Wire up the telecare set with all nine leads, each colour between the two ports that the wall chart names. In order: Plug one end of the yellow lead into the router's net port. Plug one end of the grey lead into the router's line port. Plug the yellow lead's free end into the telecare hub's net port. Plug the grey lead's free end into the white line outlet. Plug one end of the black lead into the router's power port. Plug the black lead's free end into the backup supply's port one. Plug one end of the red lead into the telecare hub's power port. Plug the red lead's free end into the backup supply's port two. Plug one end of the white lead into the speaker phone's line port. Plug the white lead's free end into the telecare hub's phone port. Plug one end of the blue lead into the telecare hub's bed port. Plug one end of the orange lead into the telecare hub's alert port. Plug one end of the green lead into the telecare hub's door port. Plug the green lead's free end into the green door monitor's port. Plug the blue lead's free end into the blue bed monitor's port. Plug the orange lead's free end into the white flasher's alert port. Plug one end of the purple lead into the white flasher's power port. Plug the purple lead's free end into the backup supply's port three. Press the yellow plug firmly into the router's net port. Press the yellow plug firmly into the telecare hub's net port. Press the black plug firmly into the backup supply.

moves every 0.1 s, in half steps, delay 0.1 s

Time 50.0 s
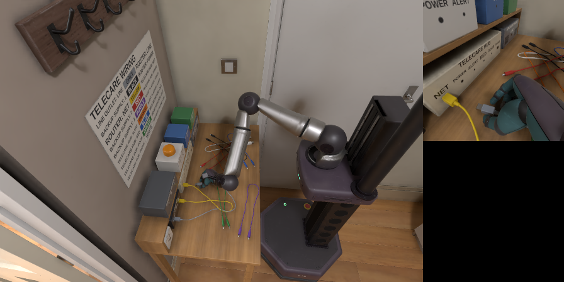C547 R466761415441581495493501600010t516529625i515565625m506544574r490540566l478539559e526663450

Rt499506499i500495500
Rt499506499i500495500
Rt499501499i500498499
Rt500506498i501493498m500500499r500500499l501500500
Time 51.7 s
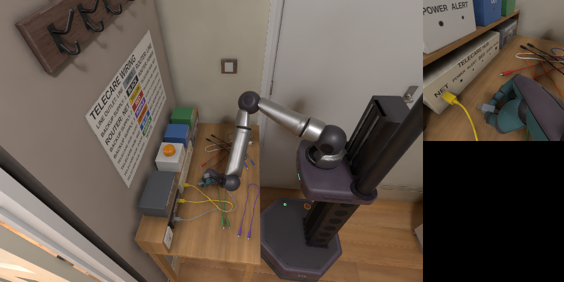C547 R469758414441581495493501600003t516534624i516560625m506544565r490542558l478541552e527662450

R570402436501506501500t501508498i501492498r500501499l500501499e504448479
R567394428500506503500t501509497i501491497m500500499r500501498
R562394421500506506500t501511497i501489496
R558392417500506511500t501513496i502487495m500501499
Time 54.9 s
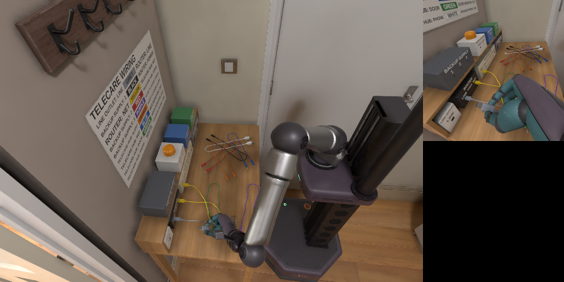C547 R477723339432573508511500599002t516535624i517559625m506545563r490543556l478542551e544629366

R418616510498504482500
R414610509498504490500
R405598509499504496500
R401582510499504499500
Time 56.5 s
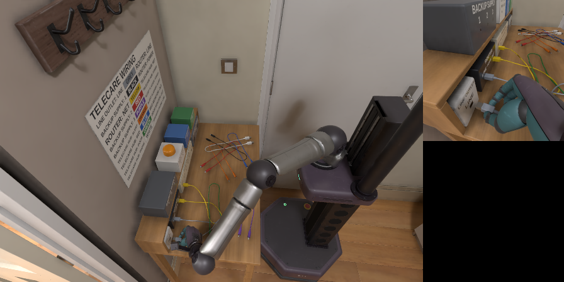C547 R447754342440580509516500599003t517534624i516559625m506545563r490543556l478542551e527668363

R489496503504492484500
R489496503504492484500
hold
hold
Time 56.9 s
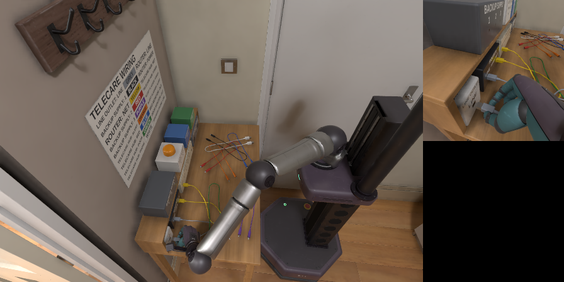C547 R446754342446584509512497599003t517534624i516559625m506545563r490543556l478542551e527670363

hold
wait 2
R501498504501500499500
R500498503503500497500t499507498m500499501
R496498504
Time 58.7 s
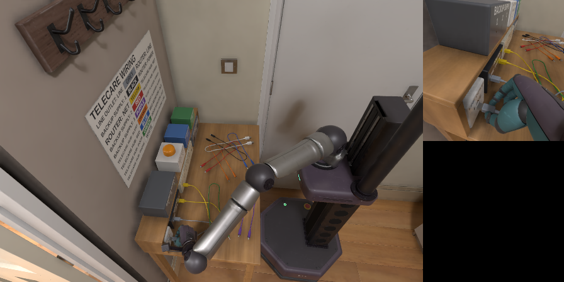C547 R443754342448585510512495599002t515534624i516560625m506544564r490543556l478542551e527674363

R489496500t505530486i506469484r500501500
R487496499t505530485i505467482m500501499r500500499
R487498499r500500499
R486498500t505530486
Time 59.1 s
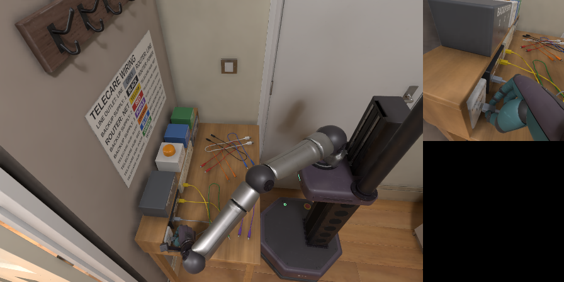C547 R442754342448585510512495599001t515536623i516559625m506545564r490543557l478542551e527676362

R483498500i507468483
R482498502
hold
hold
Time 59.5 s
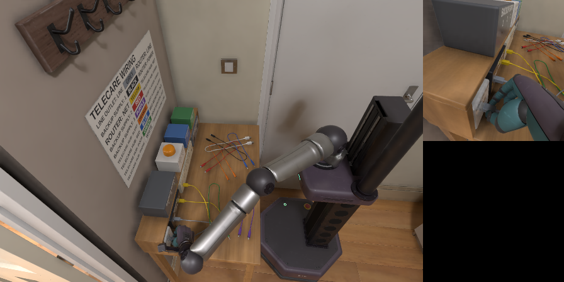C547 R440754342448585510512495599001t515536623i516560625m506545563r490543556l478542551e527679362

hold
hold
R497498500
R501498501t505522491i505474489
R501498501t501508497i501491497
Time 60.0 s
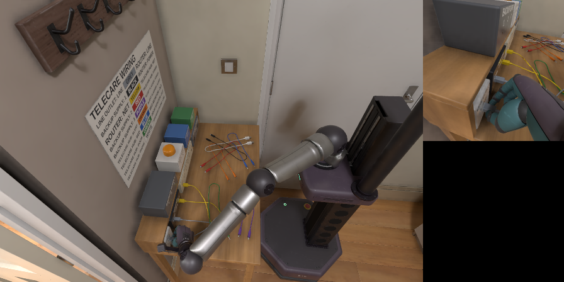C547 R440754342448585510512495599001t515537623i516560625m506545563r490543556l478542551e527680362

R501496501500498500500t500499500i500501500
Rt500497500i500503500
Rt500495500i500504500
Rt500491500i500507499m500498503r500499502l501498502
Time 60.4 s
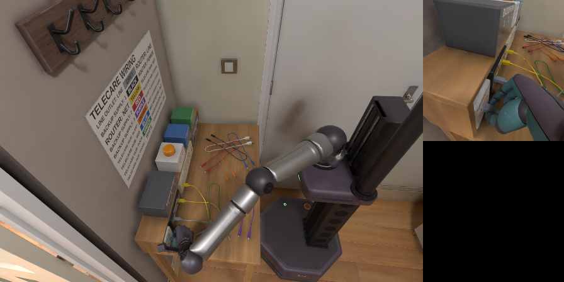C547 R440754342448585510512495599005t515534623i515563625m506545563r490543556l478542551e527678362

Rt500492501i499506500m500499504r500498506l500499503
Rt500495501i499502500m500499507r500499505l501498506
R504496501m500499507
R511486500i500499500m500500504r500500502l500500503
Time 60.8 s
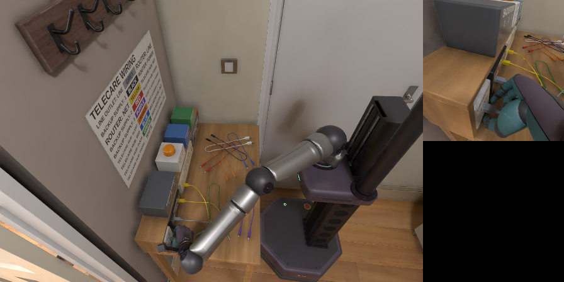C547 R440754342448585510511495599015t515526624i515569625m506544569r490541562l479540556e527678362

R523472497m500501503r500500502l500500502
R549462495m500500502r500500502l500500502e506422503
R576458493m500500502r500500502e513400501
R596460493m500500502
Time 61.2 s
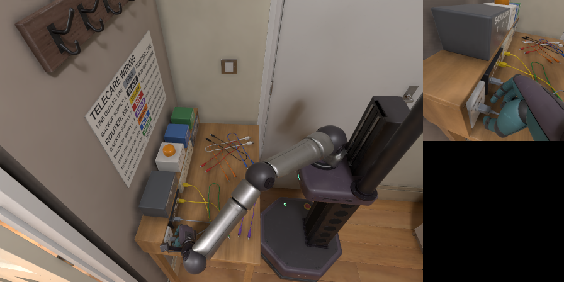C547 R444750341448585510511495599015t515526624i515568625m506543573r490541564l478539559e527671363

R602462492r500499501
R586466494r500499501
R566474495
R540484496
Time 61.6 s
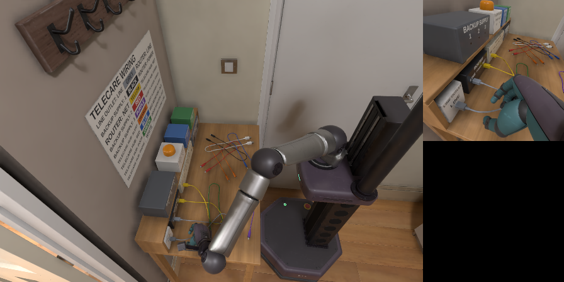C547 R460744340448585510511495599015t515526624i515568625m506543574r490540565l479539559e530654363

hold
R507496501
hold
R503498503
hold
Rt500499500i500501500
Rt500491502i499511502
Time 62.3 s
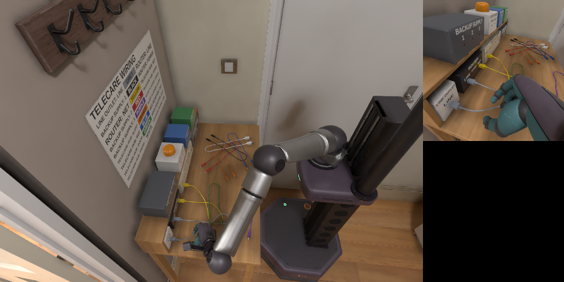C547 R463743339448585510511495599015t515526624i515568625m506543574r490540566l479540559e532651364

Rt500478502i499522502
Rt501470500i500530499
Rt501472496i501525496
hold
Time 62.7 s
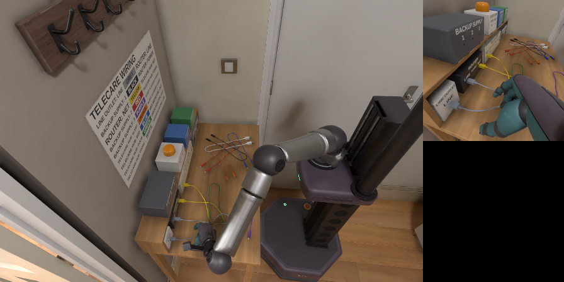C547 R463743339448585510511495599047t515505627i514591627m506543574r490540566l479540559e532651364

Rt500492498i501506498
hold
Rt501499500
Rt500499500
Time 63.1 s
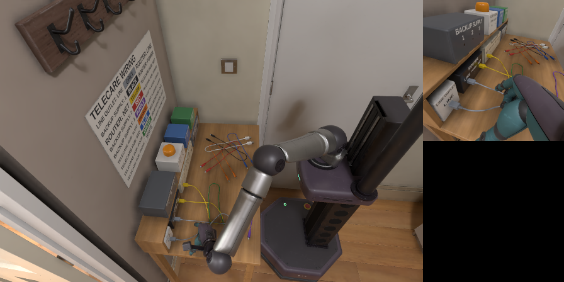C547 R463743339448585510511495599069t515488623i515602625m506543574r490540566l479540559e532651364

R503498508t500512502i500491501
R508500530t499516501i499488501
R511502561i500490500
R516502602499504501500i500496498
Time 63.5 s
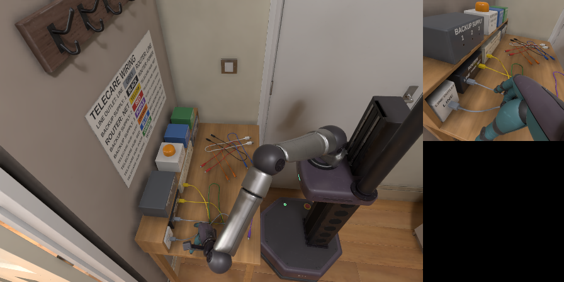C547 R463743340448585510511495599058t515496624i515594627m506543574r490540566l479540559e531650364

R518504634497508500500i500494489
R524504654497512500500t500500497i500490483
R528504661497512500500t501505493i501490484
R530502662497514500500t501511485i502490491e503444575
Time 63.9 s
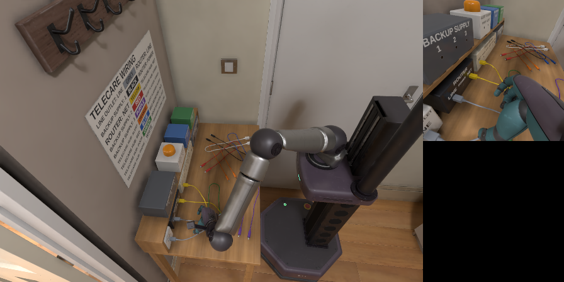C547 R466744360448585511515496599043t515504624i515582616m506543574r490540566l479540559e530641375

R530502662494516500500t501510484i502490497e506450575
R530500662494516500500t500509489i501488500e507454573
R528498664494518500500t500509495i500495500
R530498662497518500500t501511498i501495500
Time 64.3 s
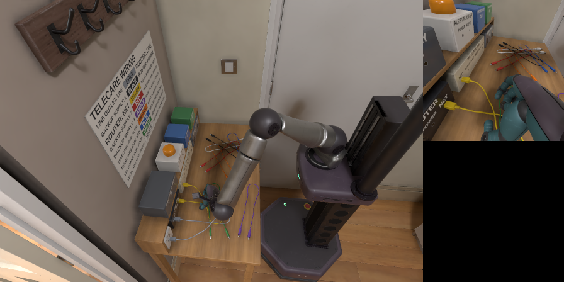C547 R471744387449585513523499597024t516517608i517569608m506543574r490540566l479540559e531632388

R530500662497518500500t501510499i500497500
R530500662496518501500t500501500i500497499
R528500664496518501500t500495500i500499500
R530500665496520501500t500501500
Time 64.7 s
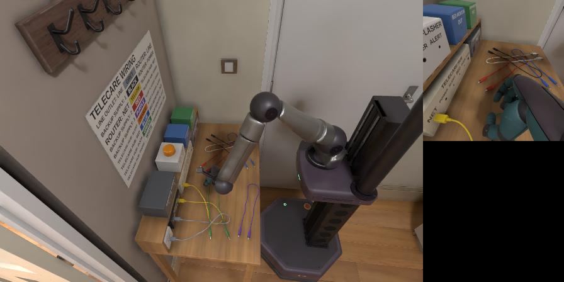C547 R475745414450585516532501595011t517528606i518564608m506543574r490540566l479540559e532626401

R528502664494520500500
R528504664496520501500
R528506664494520503500t500501499i500498499
R528508664494520503500t501506498i501492497m500500498r500500498l500500499
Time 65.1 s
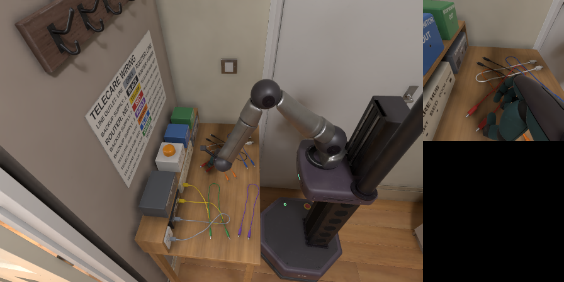C547 R480745442451585519543504590010t517528606i518564608m506543574r490540566l479540559e534623413

R526510664494522503500t501500500i500499500m499500500r500500501l500499500
R526514664494522503500t500500501i499502501m500500501r500500501
R524520659496522501500t500499501e500528572
R520530655496522501500i500502501
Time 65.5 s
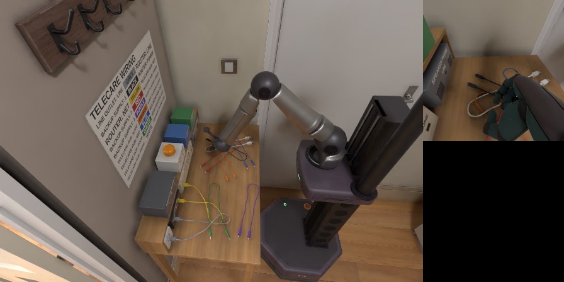C547 R484747469453585522554508584007t518530606i518562607m506543574r490540566l478539559e535625427

R514540641497520503500i500501500
R506546609497514503500
R500544569
R496530533
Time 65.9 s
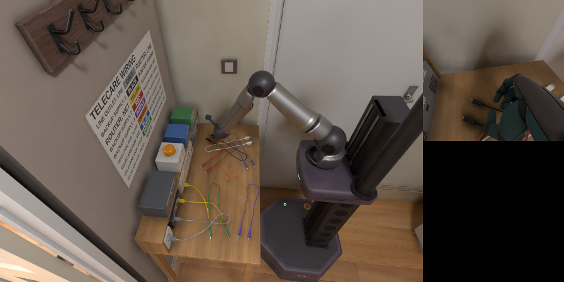C547 R486753494454585526563510577008t518530606i518564608m506543575r490540566l478539559e534632439

R499514513
hold
hold
hold
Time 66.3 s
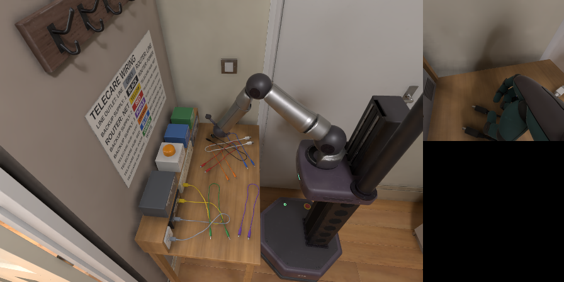C547 R486757498454585526564511576008t518530606i518564608m506543575r490540566l478539559e533636441

hold
hold
R500498497
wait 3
R495516509500502500500
R486532517
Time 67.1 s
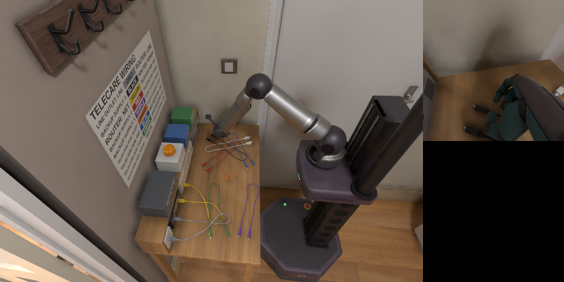C547 R486757497454585526564511576008t518530606i518564608m506543575r490540566l478539559e533636441

R481540520
R482536516
R487526510
R493518504
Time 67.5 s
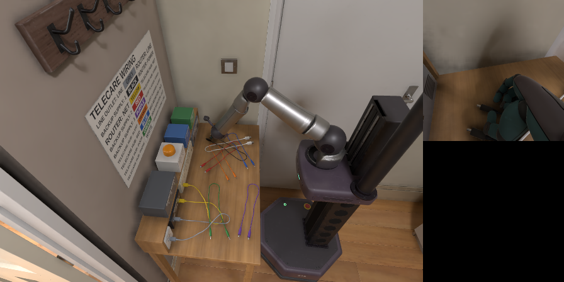C547 R483763500455585526564511576008t518530606i518564608m506543575r490540566l478539559e530642443

R497508503
hold
hold
Rt500505500i500496500
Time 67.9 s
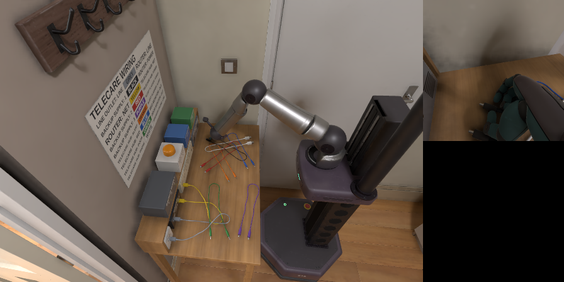C547 R482765501455585526564511576008t518530606i518564607m506543575r490540566l478539559e530645444

hold
Ri501496500
Ri501496501
Rt500501500i501496501
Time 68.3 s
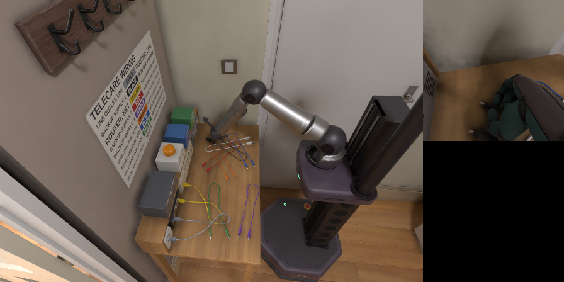C547 R482765501455585526564511576002t518535606i518560607m506543575r490540566l478539559e530645444

Rt500497500i499500500
Rt500500498i500499498m500500499r500500499
Rt500504497i500496497m500500497r500500497l501501498
Rt501508497i502493497l501501497
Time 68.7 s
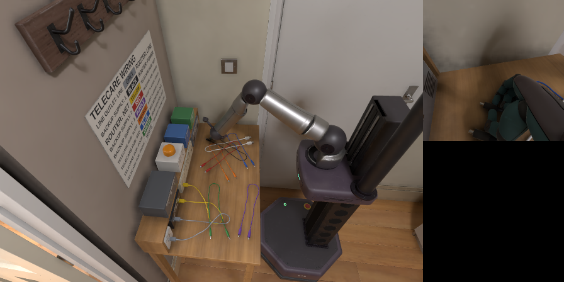C547 R482765501455585526564511576002t518533606i518558607m506543574r490540566l478539559e530645444

Rm500500497r500500497
Rt500504499i500495498m500500497r500500497l501500498
Ri500495498m500500497r500500497l501500498
Rt500503499i500496499m500500497r500500497l500500498
